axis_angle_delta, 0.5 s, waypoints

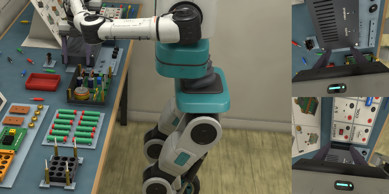R 438 -343 65, 0 -2 -100, -100 6 0, 81. L 453 -109 49, 0 2 -100, -100 6 0, 80. Base. Camera 178 1660 984, -1 -85 -53, -100 -1 4

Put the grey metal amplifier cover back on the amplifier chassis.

right position: -0.4 2.6 6.9; rotation: 0.92 -0.05 0.39 1.2; gripper: 8.0
left position: -0.5 1.1 7.0; rotation: -0.90 0.02 0.44 1.1; gripper: 8.0
base: 0.0 0.0 0.0
